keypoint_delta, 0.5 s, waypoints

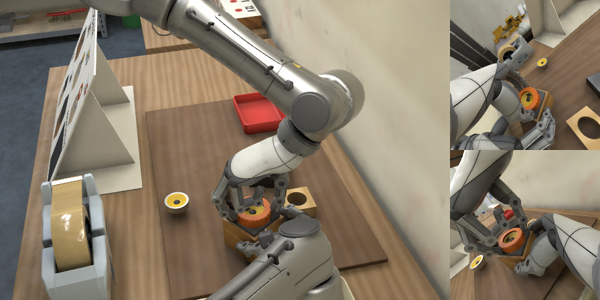R 28 617 586, -62 50 61, 70 0 71, 66, tips 12 10 134, 25 91 135, 7 92 135, -11 92 131. L 19 571 594, 0 100 0, 100 0 6, 51, tips 13 -17 134, 26 -85 136, 7 -85 135, -11 -44 69. Base. Camera 668, -3 61 79, 100 5 0

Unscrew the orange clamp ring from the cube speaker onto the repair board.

R499504500512500511491500489t504545489i498474496m500486498r500493500 L500500500458500544543501459t504457486i497524495m499523493r500499494 B500500500
